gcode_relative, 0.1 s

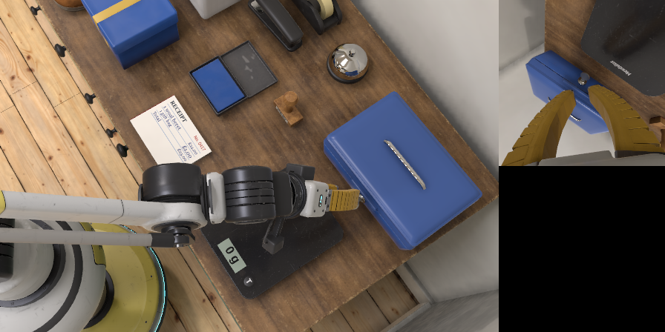R 589 -257 89, 65 -19 -74, -44 70 -57, 23. Camera 302 -364 1022, 18 24 -95, 84 -55 2

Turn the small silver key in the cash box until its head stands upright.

G91 G1 X-1.3 Y-0.6 Z-2.4 A2.8 B-0.8 C-5.0 S22.4
